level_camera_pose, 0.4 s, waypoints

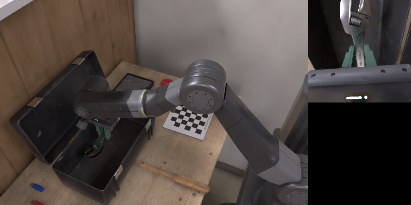R -188 844 653, 0 100 0, -91 0 42, 20. Camera 1866, 0 72 69, 100 1 0
R453711413500600500409500542020

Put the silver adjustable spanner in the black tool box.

R453724413500600500410500543000
